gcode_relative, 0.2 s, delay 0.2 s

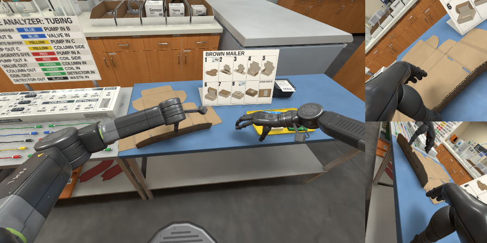R 481 -323 875, 12 22 -97, 48 84 26, 96, tips 15 -12 123, 21 102 125, 4 107 125, -12 107 121, -28 104 102. L 534 7 904, 9 3 -100, -99 -8 -9, 86, tips 15 3 125, 21 -98 127, 4 -98 126, -12 -96 122, -28 -98 106. Base. Head -3 46. Camera 87 -6 1398, 67 -3 -74, -5 -100 0

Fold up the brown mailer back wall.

T1 G91 G1 X2.1 Y-13.3 Z-0.7 A-0.1 B0.0 C1.7 S96.0
T2 G91 G1 X-4.7 Y-0.6 Z-2.5 A0.0 B-0.6 C3.2 S72.5
T2 M100 (thumb) 0.0 -9.7 1.0
T2 M100 (index) -0.1 -1.5 0.2
T2 M100 (middle) 0.0 1.7 0.0
